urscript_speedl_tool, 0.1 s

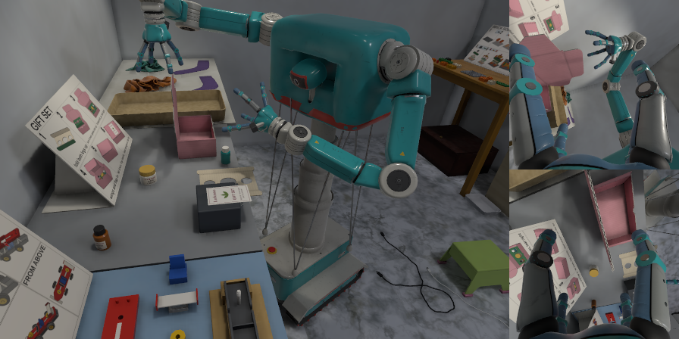R -297 289 1070, 0 100 0, 62 0 -78, 126, tips 0 -73 123, 72 0 123, 0 72 123, -72 0 123. L -33 374 961, -80 -29 53, -12 -78 -61, 126, tips 0 72 123, 96 0 108, 0 -72 123, -96 0 109. Base. Camera 1365, 1 54 84, 100 -3 0

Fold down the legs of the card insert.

speedl(in_tool([0.000, 0.000, 0.000, 0.00, 0.00, 0.00]), a=5) # right
rq_move(0) # right
set_thumb([0.000, 0.000, 0.000]) # right
set_index([0.000, 0.000, 0.000]) # right
set_middle([0.000, 0.000, 0.000]) # right
set_ring([0.000, 0.000, 0.000]) # right
speedl(in_tool([0.155, 0.017, -0.088, -0.68, 1.07, -0.92]), a=5) # left
rq_move(0) # left
set_thumb([0.000, 0.000, 0.000]) # left
set_index([0.000, 0.000, 0.000]) # left
set_middle([0.000, 0.000, 0.000]) # left
set_ring([0.000, 0.000, 0.000]) # left
set_base([0.000, 0.000, 0.00])
